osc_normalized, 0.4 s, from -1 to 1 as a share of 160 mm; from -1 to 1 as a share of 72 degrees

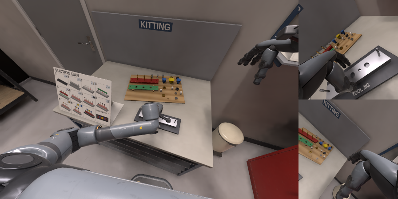R 521 -295 1266, 0 0 -100, 100 0 0, 96, tips 17 -13 122, 29 106 123, 6 107 125, -18 107 121. L 492 23 905, 0 -1 -100, -99 15 0, 59, tips 17 -10 124, 27 -83 125, 6 -87 125, -13 -40 66. Base. Head 10 50. Camera 126 13 1500, 63 11 -77, 17 -98 0

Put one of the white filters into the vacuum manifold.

[0.000, 0.000, 0.000, 0.000, 0.000, 0.000, -1.00, 0.000, 0.000, 0.000, 0.000, 0.000, 0.000, 0.000, 0.000, 0.000, 0.000, 0.000, 0.000, 0.281, 0.202, 0.142, 0.000, -0.002, 0.000, 0.39, 0.001, -0.049, 0.000, 0.000, 0.049, 0.001, 0.000, 0.069, 0.001, 0.000, 0.000, 0.000, 0.000, 0.000, 0.000, 0.000, 0.000]
